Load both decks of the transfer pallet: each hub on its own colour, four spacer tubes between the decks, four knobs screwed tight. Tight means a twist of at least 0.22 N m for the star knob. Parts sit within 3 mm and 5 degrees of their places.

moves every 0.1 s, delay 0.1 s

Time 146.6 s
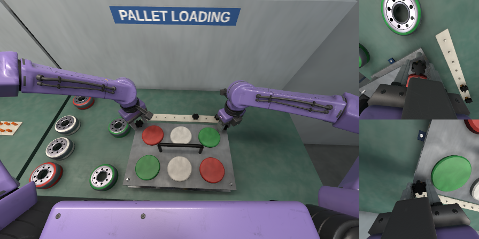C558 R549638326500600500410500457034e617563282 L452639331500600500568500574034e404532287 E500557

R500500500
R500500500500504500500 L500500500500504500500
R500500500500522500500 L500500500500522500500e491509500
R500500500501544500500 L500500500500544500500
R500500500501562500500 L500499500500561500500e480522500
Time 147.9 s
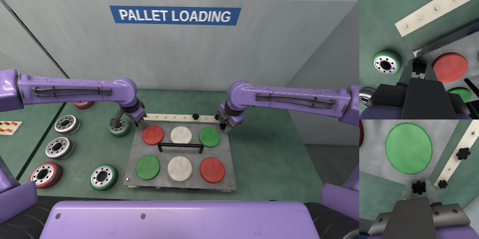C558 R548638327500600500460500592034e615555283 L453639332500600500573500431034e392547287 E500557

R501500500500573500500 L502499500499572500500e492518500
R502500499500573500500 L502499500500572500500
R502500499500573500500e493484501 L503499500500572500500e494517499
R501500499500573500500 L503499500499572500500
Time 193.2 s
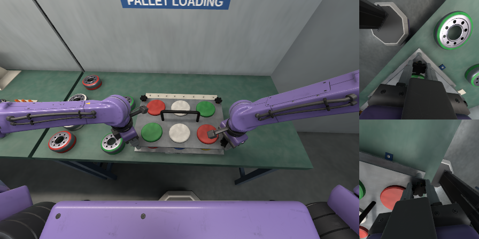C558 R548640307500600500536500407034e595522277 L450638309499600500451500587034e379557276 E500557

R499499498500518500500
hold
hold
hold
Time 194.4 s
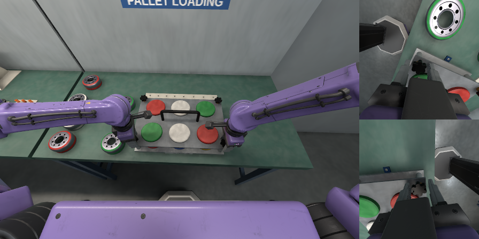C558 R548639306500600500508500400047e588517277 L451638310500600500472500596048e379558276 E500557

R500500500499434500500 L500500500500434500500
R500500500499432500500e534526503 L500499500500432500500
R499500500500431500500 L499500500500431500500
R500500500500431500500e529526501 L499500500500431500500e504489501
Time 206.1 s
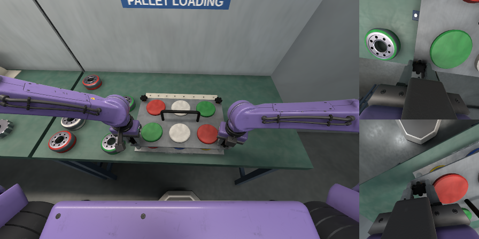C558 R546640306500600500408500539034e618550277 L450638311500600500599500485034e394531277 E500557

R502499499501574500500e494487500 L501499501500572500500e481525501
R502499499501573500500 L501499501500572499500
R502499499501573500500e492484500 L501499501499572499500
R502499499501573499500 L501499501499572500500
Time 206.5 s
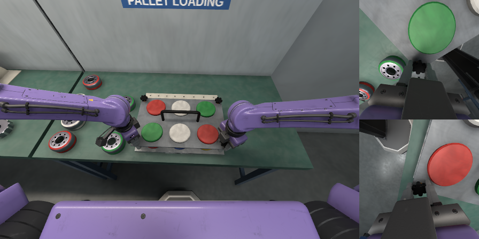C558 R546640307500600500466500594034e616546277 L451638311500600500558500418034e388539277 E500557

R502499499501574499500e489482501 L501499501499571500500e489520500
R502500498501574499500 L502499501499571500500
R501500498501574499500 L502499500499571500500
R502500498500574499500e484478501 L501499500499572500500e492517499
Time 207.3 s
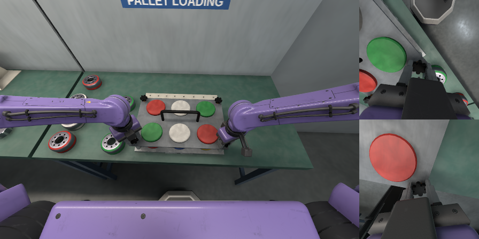C558 R547640308500600500596500528034e607534278 L452638310500600500416500445034e381550276 E500557

R501499498500574499500 L501500500499572500500
R500499498500573499500e471474499 L501500500499572500500
R500499498500573499500 L501500500500572500500
R500499498500574499500e466474498 L500500500500572500500
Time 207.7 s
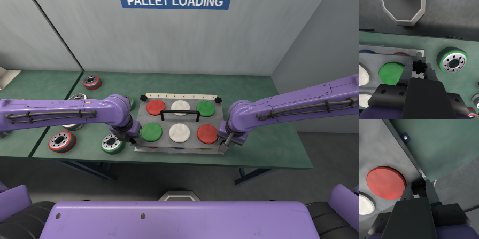C558 R548640307500600500586500449034e599526278 L451638310500600500403500523034e380554276 E500557

R500499498500574500500 L500500499500572500500
R499499498500574500500e451472495 L500500499500572500500e497512499
R499499498500561500500e449474494 L500500499499560500500
R499499499500540499500 L500500500499538500500
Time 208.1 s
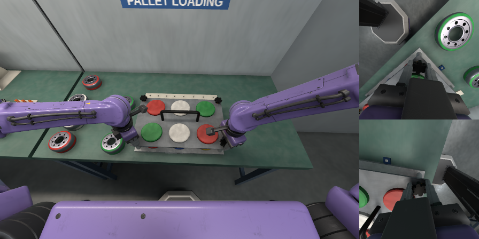C558 R548640307500600500522500402034e587517277 L450638309499600500449500586034e378558276 E500557

L500500500499518500500
hold
hold
R499499499500501500500
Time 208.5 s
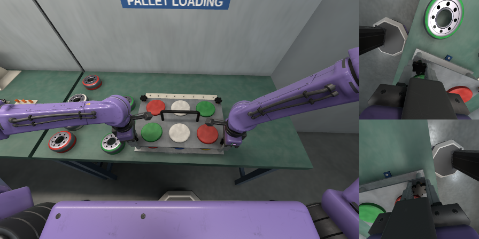C558 R547640306500600500488500401034e578513276 L450638310500600500480500598034e378560276 E500557

hold
R499499499500500500515 L500500500499499500514
R499499499500500500513 L500500500499499500513
hold
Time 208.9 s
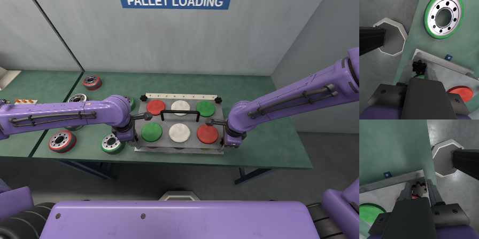C558 R547640306500600500487500401049e577513276 L450638310500600500481500598046e378560276 E500557

hold
R501500500500497500500 L500500499500496500500
R501500500500483500500e500500500 L500500499500479500500
R500500499500467500500 L500499499500458500500
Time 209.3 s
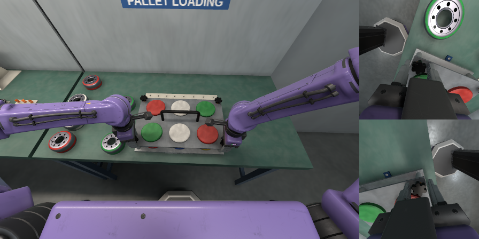C558 R547640306500600500489500401047e578513276 L450638310500600499478500598047e378559276 E500557

R500499499500454500500 L500499499500442500500
R500499499500448500500e527512502 L501499500500434500500e503491501
R501499500500446500500 L501500500500432501500
R501500500500446500500e533517503 L501500500500431501500
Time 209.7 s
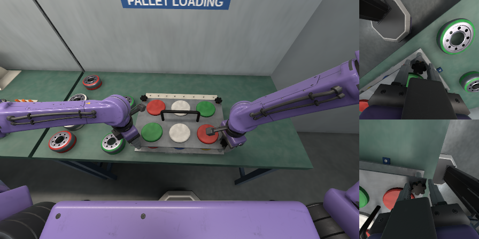C558 R548640306500600500537500407047e582515276 L451638309500600499426501567047e379557276 E500557

R499500500500446500500 L500500500500431501500
R499500500500446500500e530520504 L499500500500431500500e504490501
R499500500500446500500 L499500500501431500500
R500500500500446500500e527521502 L500500500500431501500
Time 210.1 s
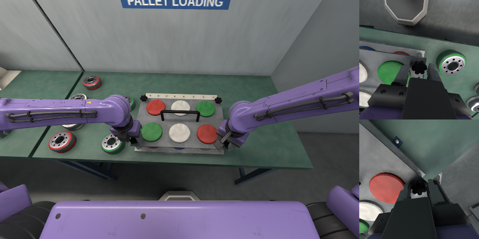C558 R548640307500600500584500445047e592520277 L452638310500600499400500496047e380553277 E500557

R500500501500446500500 L500500500500431501500
R499500500499445500500e523521502 L500500500500431501500e506488501
R499500500500445499500 L499500500500431500500
R499500500500446499500e520520501 L499501499500431500500
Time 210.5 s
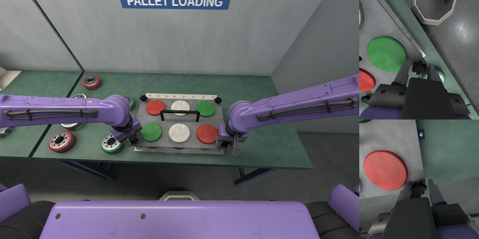C558 R547640308501600500600499504047e600526278 L452638311500600499432499427047e382549277 E500557

R500500500500446500500 L500500500500432500500
R501501500499446500500 L501500500500432500500e509484501
R502501500499446500500 L501500500500432501500
R501500501500446500500e514518500 L500500500500431501500e511483501
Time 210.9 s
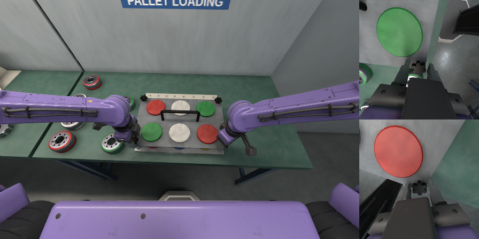C558 R547640308501600500580499560047e606533278 L452638311500600500502500400047e384544277 E500557

R500500500500446500500 L499500500500431501500
R500499500500446500500 L500500500500431500500
R500500499500446500500e511516500 L500500500500431500500e514480500
R500500500500445500500 L500499500500431500500
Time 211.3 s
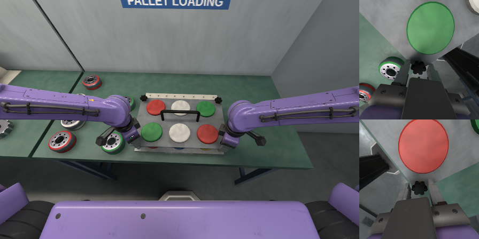C558 R546640308501600500531500595047e610538278 L451639311500600500571500430047e388538278 E500557

R500501500500445500500 L500499500500431500500e517479500
R500500501500445500500 L500499500500431500500
R500500500500446500500e508514499 L500499500500431500500e522477500
R500500500500447500500 L500499500500433500500
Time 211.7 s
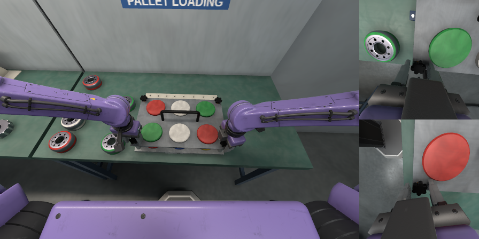C558 R546640307501600500470500595047e613543278 L450639311500600500600500500047e394531278 E500557

R499500499500451500500 L500499500500441500500e522480498
R498500499500458500500 L499500502500452500500
R499499500500472500500 L499501501500470500500
R500500500500485500500 L499500501
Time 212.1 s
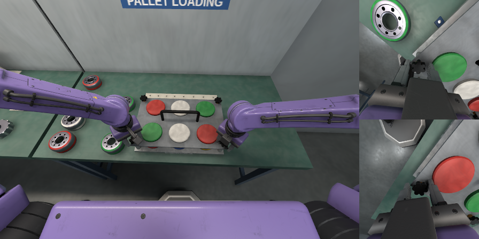C558 R546640307501600501426500567047e615546278 L450638311500600500580500560047e401524278 E500557

hold
R500500500500499500474 L500500499500499500474
R500500500500500500500 L500500500
hold
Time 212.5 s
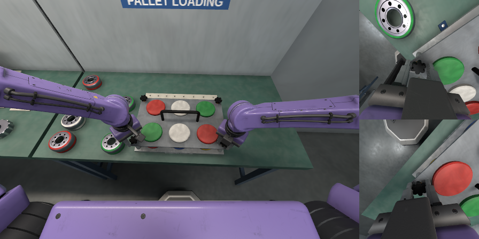C558 R546640307500600501420500561034e616547278 L450638310500600500575500566034e403523277 E500557

hold
R501500499500503500500 L501500500500504500500
R501500499500519500500e499498500 L501500500500522500500e488510501
R501500499500537500500 L501500500500544500500
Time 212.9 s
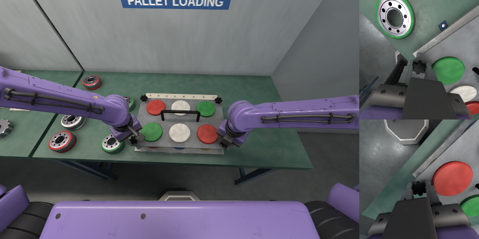C558 R546640307500600501421500562033e616547277 L450638310500600500577500564034e404522277 E500557

R501500499500551500500e495491501 L501500500500561500500e473524501
R500500499500557500500 L501500500500569500500
R500500499500559500500 L501500500500572500500e473527501
R500500499500560500500e491485502 L501500500500572499500
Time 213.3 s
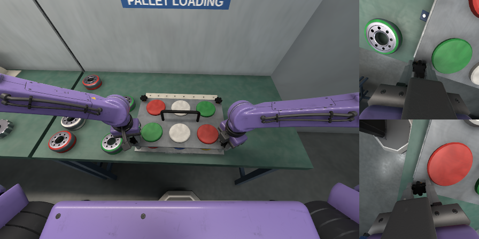C558 R546640307501600501464500593033e615544278 L450638311500600500600500506034e397528278 E500557

R501500499500560500500 L501500500500572499500
R501500499500560500500 L501500500500572499500e481524499
R501500499500559500500 L501500499500572499500
R501500499500559500500e489484500 L501500499499572499500e484524499
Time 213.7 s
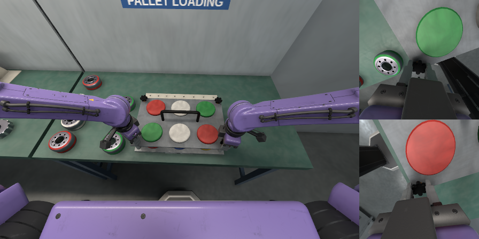C558 R546640308501600500530500595033e611540278 L451638311500600500573500432034e390536278 E500557

R501500499500559500500 L501500500499572499500
R501500499501560500500e487483500 L501500500499572499500
R501500499501560500500 L501500500499572499500
R500500499501560500500 L501500499499572500500e489520499
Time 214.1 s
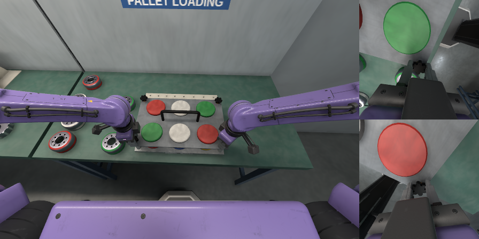C558 R547640308501600500582500557033e607534278 L452638311500600500502500400034e385543277 E500557

R500500499501559500500 L501500499499572500500
R501500499500559500500e479480499 L501500499499572500500
R501500499501559500500e478480499 L501500499499572500500
R501500499501559500500 L501500499499572500500
